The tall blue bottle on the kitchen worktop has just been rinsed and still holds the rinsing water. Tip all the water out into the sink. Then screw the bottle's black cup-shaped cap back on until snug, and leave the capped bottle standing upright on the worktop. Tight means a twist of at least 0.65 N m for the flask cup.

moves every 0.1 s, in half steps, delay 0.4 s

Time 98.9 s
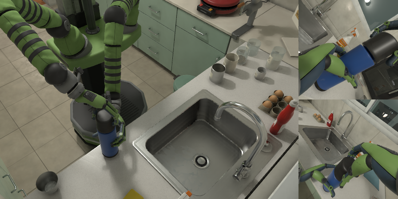C549 R457703397514599495592485465077t514497647i523587644m506589644e363612467 L454734394453501412412500547076t515503646i523413645m506412645e463662513

R501500510500546502500e555460541
R500500508502540502500
R498500506502534502500t508525503
R498502506502530502500
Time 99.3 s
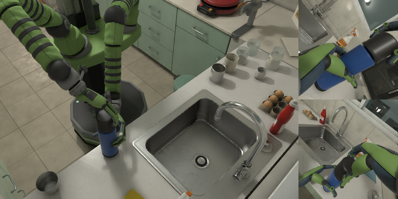C549 R458703398513599492584485449077t512497646i524587644m506589644e368607472 L454734395453501412412500547075t515503646i523413645m506412645e463662513

R498502504500530504500t510525504i496472495
R498502504500528504500
R498502504500528504500t512526504
R496502502502528504500
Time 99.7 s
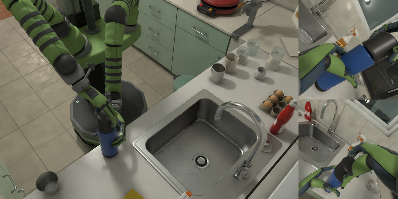C549 R458703398512599491574485435078t510495645i525587644m507589644e374602477 L454734395452501413413500548075t515503646i523413645m506412645e463662513

R496504502502528504500
R496502500502526504500t512525504
R498502500500520504500
hold
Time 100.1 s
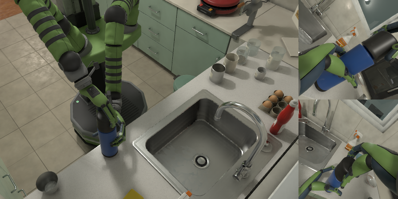C549 R459703399511599489566485426077t512496646i525587644m507589644e383598482 L454734395451501413413500549074t515503647i523414645m506414645e463662513

hold
hold
R496500502
hold
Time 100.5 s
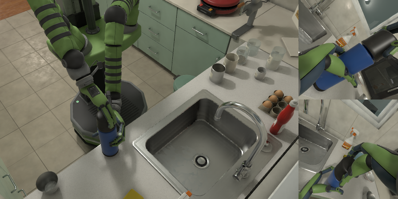C549 R459703399510599488559484421074t516498648i525586644m507588644e390596486 L453734395451501413413500549072t515502647i523415645m506415645e463662513

R498502502502510502500t507523502i495472495
R500502502502512502500
R500502504502516502500
R500502504502518504500
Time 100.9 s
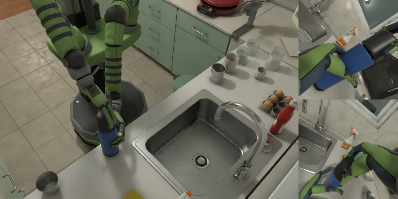C549 R459703399510599488559484421074t517498648i525586644m507588644e390596487 L453734394451501413413500549072t515502647i523415645m506415645e463662513

R498502504502520504500
R498500504502520504500
R498500502 Lt501475502i499525495m500511497
Rt507524503i496474495
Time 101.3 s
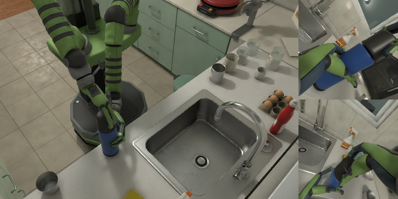C549 R459703399510599487556484419075t516496647i524585644m507588644e394595489 L453734395451501413413500549072t515502647i523415645m506415645e463662513

R498500502502510504500
hold
hold
hold
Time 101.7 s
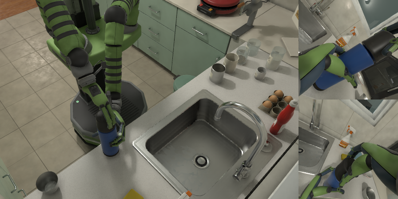C549 R459703399509599487551484416075t515497647i524585644m507588644e398595491 L453734395451501413413500549074t515504646i523415645m506415645e463662513

Rt505516503i497483498m499490499
Rt501504501i499496500m500498500
Rt500499501i500501500m500501500
Rt501502499i500501500m500501500 L504496502498494500500
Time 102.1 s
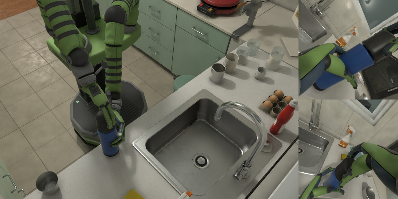C549 R459703399509599487551484415075t514497647i524585644m507588644e399595492 L453734395451501413413500549074t514504645i523415645m506415645e463662513

Rt501500499i500502500m500501500
Rt501498499i499502500m500502500
Rt501491499i499508499m499509499
Rt501480496i498519499m499515499
